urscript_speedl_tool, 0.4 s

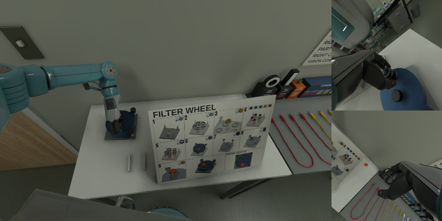R 507 279 260, 0 100 0, -21 0 98, 34, tips 15 22 125, 24 72 125, 6 71 125. L -206 540 342, -1 100 0, -28 0 96, 38, tips 15 -20 125, 24 -73 125, 6 -73 125. Base. Head 10 52. Camera 622, 0 79 61, 100 0 0

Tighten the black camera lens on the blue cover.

speedl(in_tool([0.000, 0.000, 0.000, 0.00, 0.00, 0.00]), a=5) # right
rq_move(163) # right
set_thumb([0.000, 0.000, 0.000]) # right
set_index([0.000, 0.000, 0.000]) # right
set_middle([0.000, 0.000, 0.000]) # right
speedl(in_tool([0.001, 0.001, 0.002, -0.01, 0.01, -2.04]), a=5) # left
rq_move(153) # left
set_thumb([0.000, 0.000, 0.000]) # left
set_index([0.000, 0.000, 0.000]) # left
set_middle([0.000, 0.000, 0.000]) # left
set_base([0.000, 0.000, 0.000])
set_head([0.00, 0.00])
